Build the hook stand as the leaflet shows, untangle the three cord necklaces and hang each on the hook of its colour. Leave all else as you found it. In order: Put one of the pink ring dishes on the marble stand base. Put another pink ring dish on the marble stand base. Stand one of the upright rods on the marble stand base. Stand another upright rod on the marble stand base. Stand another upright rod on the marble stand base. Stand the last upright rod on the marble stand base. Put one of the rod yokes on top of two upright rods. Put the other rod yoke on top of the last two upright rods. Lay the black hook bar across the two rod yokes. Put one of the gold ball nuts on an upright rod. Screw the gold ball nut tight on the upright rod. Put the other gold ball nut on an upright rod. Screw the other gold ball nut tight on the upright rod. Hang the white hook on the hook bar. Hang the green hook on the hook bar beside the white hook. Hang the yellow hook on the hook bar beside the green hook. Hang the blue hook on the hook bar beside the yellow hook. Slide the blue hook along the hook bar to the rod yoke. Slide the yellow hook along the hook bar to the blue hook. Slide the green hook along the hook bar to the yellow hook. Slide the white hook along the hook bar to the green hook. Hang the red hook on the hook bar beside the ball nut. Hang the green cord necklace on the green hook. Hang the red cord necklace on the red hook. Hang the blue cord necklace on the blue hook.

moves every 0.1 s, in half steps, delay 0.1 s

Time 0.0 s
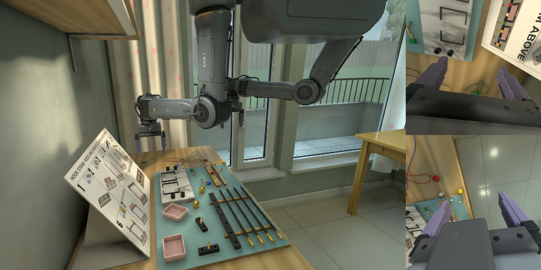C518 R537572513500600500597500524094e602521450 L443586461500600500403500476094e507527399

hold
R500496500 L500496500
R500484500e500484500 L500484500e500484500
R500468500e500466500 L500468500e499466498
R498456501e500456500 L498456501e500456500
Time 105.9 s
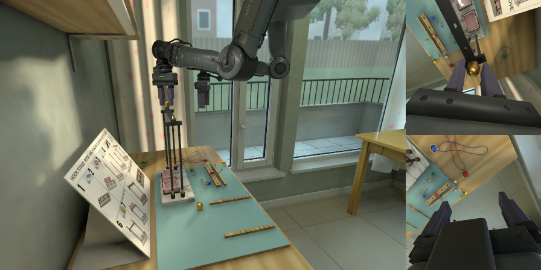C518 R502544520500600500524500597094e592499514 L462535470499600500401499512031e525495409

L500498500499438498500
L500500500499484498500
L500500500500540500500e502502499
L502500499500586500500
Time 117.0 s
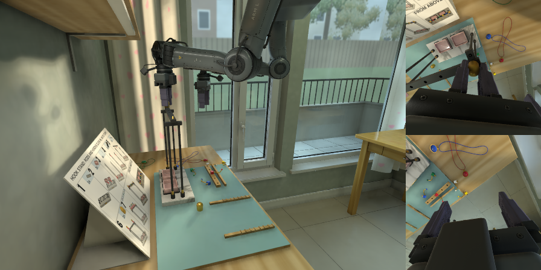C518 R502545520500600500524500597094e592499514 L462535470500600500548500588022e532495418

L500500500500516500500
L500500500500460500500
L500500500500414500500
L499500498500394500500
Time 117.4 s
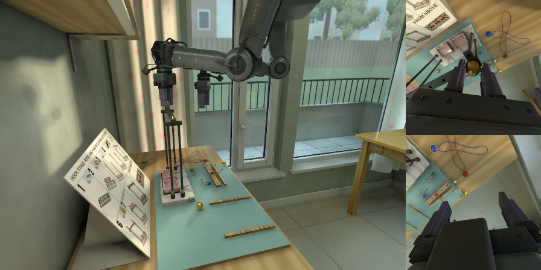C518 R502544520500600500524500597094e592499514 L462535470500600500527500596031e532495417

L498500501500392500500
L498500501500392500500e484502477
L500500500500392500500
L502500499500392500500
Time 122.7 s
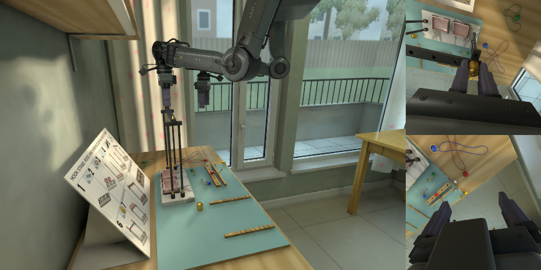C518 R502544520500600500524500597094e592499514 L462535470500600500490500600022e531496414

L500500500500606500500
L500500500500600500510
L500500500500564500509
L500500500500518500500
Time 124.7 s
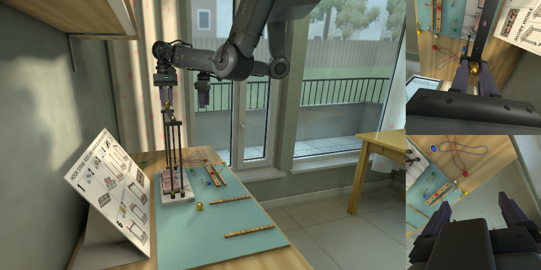C518 R502544520500600500524500597094e592499514 L462535470500600500405500469022e523495409

hold
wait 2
L500500500500538500500
L500500500500576500500
L500500500500588500500
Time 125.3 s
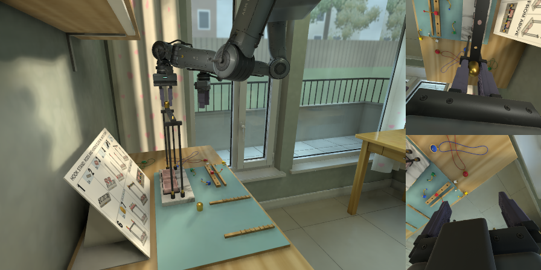C518 R502544520500600500524500597094e592499514 L462535470500600500400500506022e525495409

L500500500500588500500
L500500500500588500500e508500507
L500500500500588500500
L500500500500588500500
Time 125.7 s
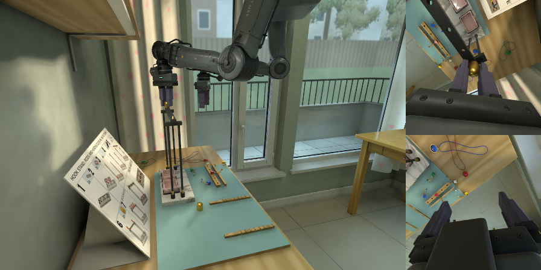C518 R502544520500600500524500597094e592499514 L462535470500600500420500560022e528496411

L500500500500588500500
L500500500500588500500
L500500500500584500500
L500500500500560500500
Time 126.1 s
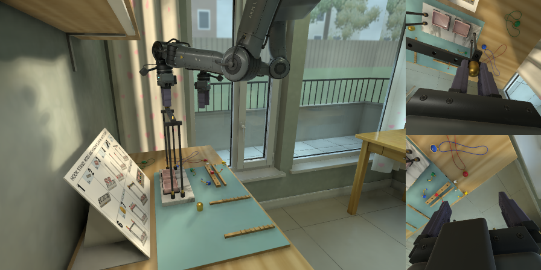C518 R502545520500600500524500597094e592499514 L462535470500600500480500598022e530496413

L500500500500534500500
L500500500500524500500
L500500500500522500500
L500500500500520500500
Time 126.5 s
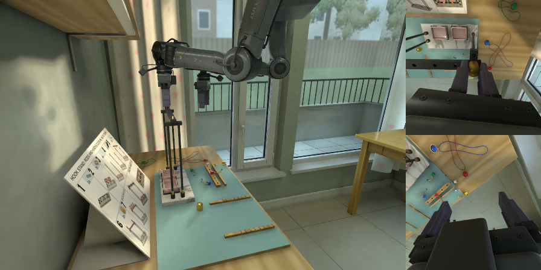C518 R502544520500600500524500597094e592499514 L462535470500600500496500600022e531496415

L500500500500524500500
L500500500500540500500
L500500500500556500500
L500500500500562500500
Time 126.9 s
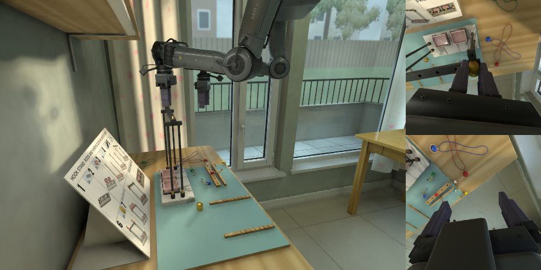C518 R502544520500600500524500597094e592499514 L462535470500600500532500595022e532495416

L500500500500558500500
L500500500500536500500
L500500500500512500500
hold
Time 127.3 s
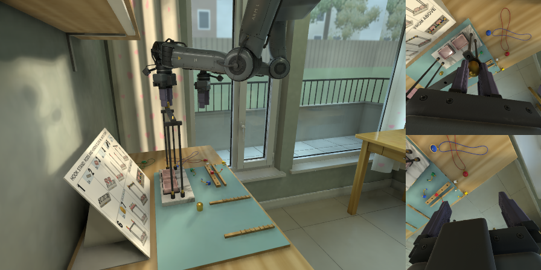C518 R502544520500600500524500597094e592499514 L462535470500600500552500585022e532495418

hold
L500500500500502500510
L500500500500496500509
L500500500500458500500
L500500500498418501500
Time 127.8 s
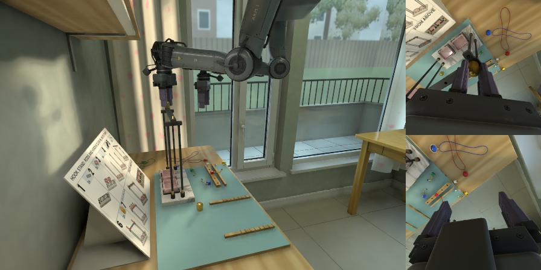C518 R502544520500600500524500597094e592499514 L462535470500600500548500588030e532495417

L500500500498400501500
L500500500500398500500e489504477
L500500500500398500500
L500500500500398500500
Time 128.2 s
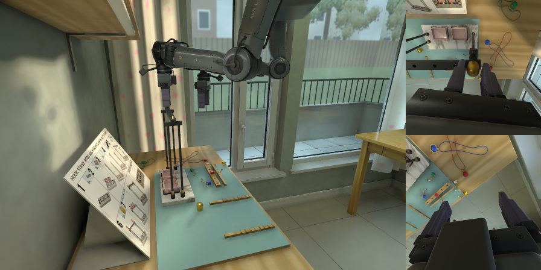C518 R502545520500600500524500597094e592499514 L462535470500600500466500594031e530496413

L500500500500398500500
L500500500500404500482
L499500498500438500500
L500500500500476500500
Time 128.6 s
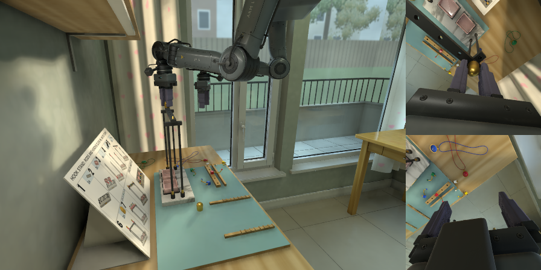C518 R502544520500600500524500597094e592499514 L462535470500600500417500556022e528496411

hold
hold
L500500500500528500500
L500500500500552500500
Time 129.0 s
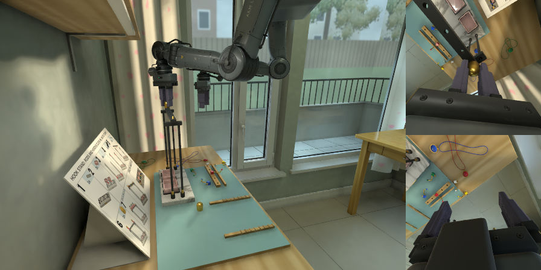C518 R502544520500600500524500597094e592499514 L462535470500600500419500559022e528496411

L500500500500560500500
L500500500500562500500
L500500500500562500500
L500500500500560500500
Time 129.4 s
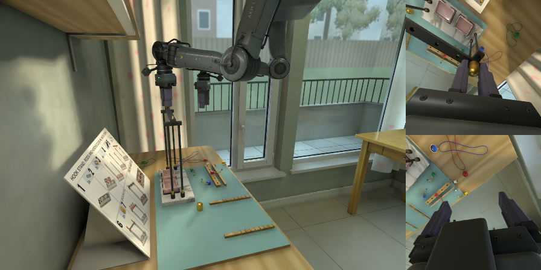C518 R502544520500600500524500597094e592499514 L462535470500600500454500589022e530496413

L498500501500560500500
L498500501500560500500
L500500500501546502500
L500500500500486500500
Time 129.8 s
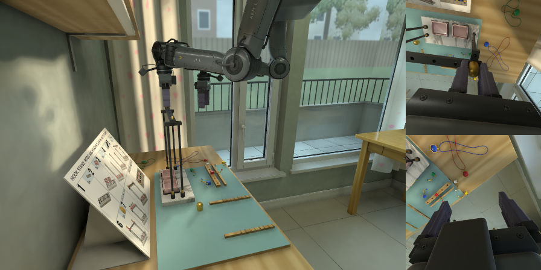C518 R502544520500600500524500597094e592499514 L462535470500600500493500600022e531496415

hold
hold
hold
hold
L500500500500498500512
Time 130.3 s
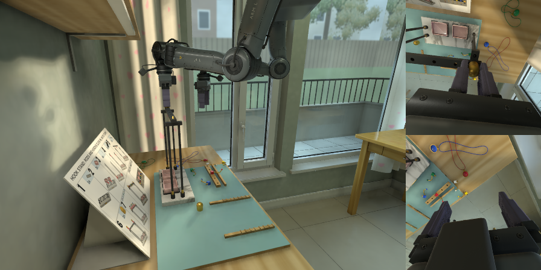C518 R502544520500600500524500597094e592499514 L461535470500600500480500598022e531496414

hold
hold
hold
hold
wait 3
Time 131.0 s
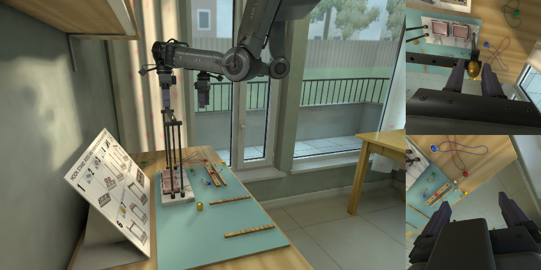C518 R502544520500600500524500597094e592499514 L462535470500600500480500598034e531496414

L500480500507500508500
L500460500512498516508
L503460498512498516500
L509468495511496515500
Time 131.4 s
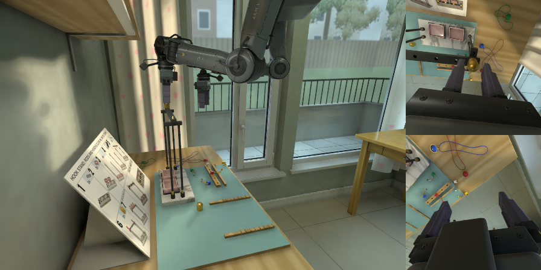C518 R502545520500600500524500597094e592499514 L462529470491599506479492597034e534497411

L524478486508488509500
L542490473506480506500
L558498461505470504500
L570502453505464504500
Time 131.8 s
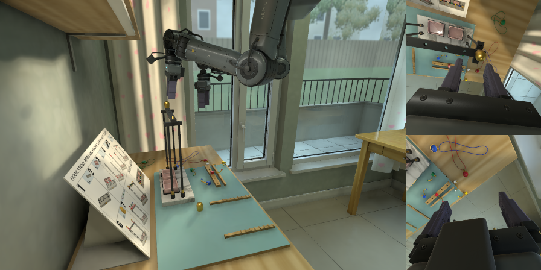C518 R502544520500600500524500597094e592499514 L472526463483598509462485591042e542500401

L573514446505458504500
L573530439504452502500
L569552432504448500500
L563568429504444500500
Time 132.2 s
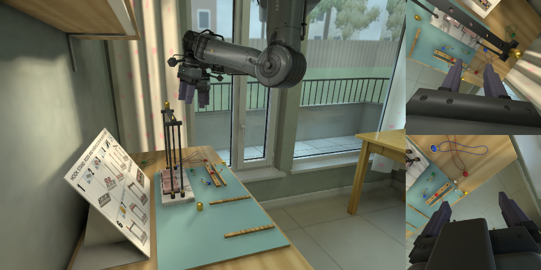C518 R502544520500600500524500597094e592499514 L488534449478597506432481571042e551498377

L555578428504444500500
L551586429503444498500
L548590431504446495500
L541592432505446497500
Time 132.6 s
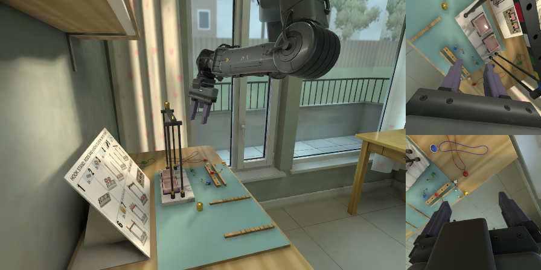C518 R502544520500600500524500597094e592499514 L499553434479598499409481536042e554491357

L537594432503446498500e550486482
L531594431504448495500e576494511
L526596434505446493500e595500540
L515598431505446493500e591506565
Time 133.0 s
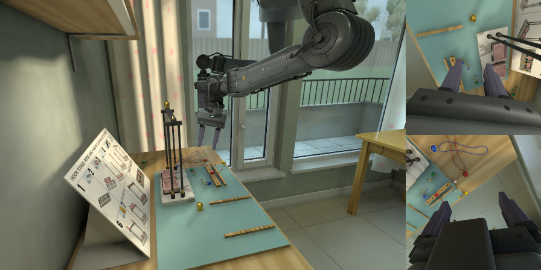C518 R502544520500600500524500597094e592499514 L505574418484599495401484495042e570489359

L499596436506448490500
L489592437507452489500
L476586442509456488500
L473578449508460486500
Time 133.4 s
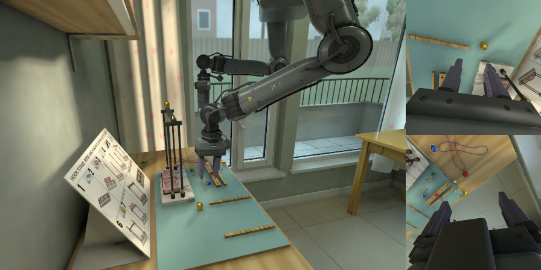C518 R502545520500600500524500597094e592499514 L502595405495600497409495460042e579493379

L475558466507470489500
L484536477505480493500
L493516488
L498504497500498500500
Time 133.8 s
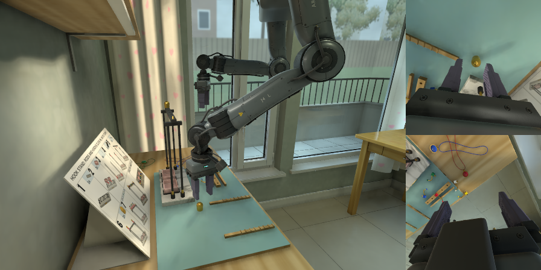C518 R502544520500600500524500597094e592499514 L499602401501600500414500449042e573496388

hold
hold
hold
hold
L494520501
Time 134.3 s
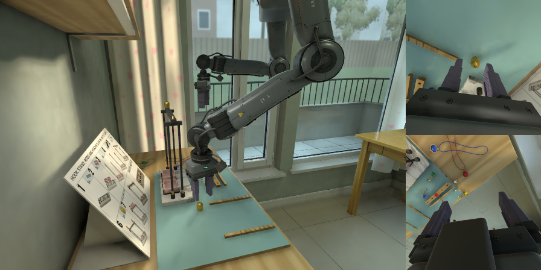C518 R502544520500600500524500597094e592499514 L499602401500600500414500449042e573496388

L488538503
L488542503
L493538504500502500500
L496534505
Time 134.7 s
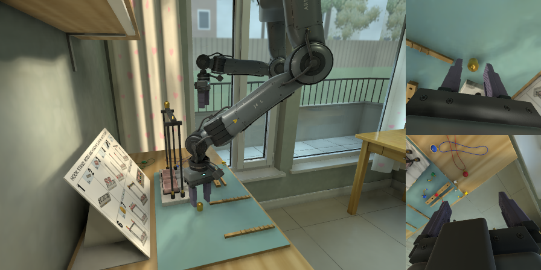C518 R502544520500600500524500597094e592499514 L497611402500600500414500450042e566498388

L495530503
L498518501
hold
hold
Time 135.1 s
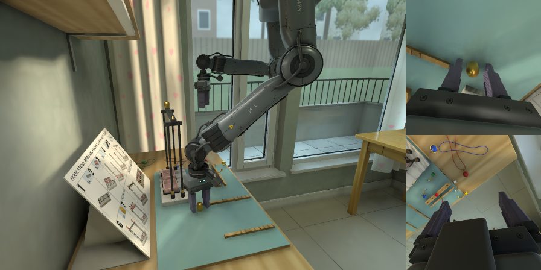C518 R502544520500600500524500597094e592499514 L496614402500600500414500449042e562499389

L498500501500500500471
hold
hold
hold
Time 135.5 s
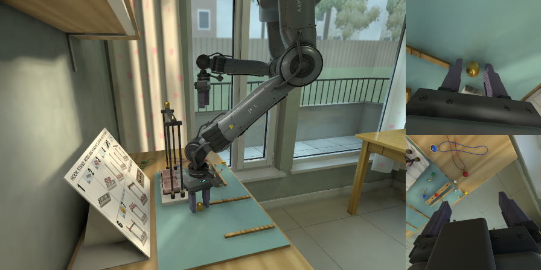C518 R502544520500600500524500597094e592499514 L496614402500600500414500449024e562499389

hold
hold
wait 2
L503480498
L508460493
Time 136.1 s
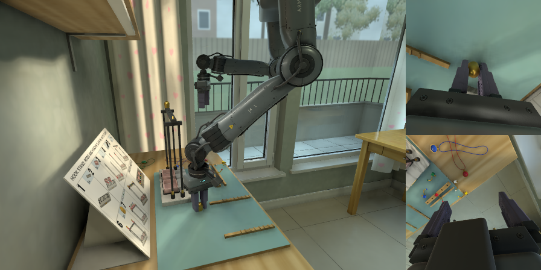C518 R502544520500600500524500597094e592499514 L496613402500600500414500450022e564498389

L516448484
L519440477497500502500
L511428475492500507500e557482478
L499416478487502510500
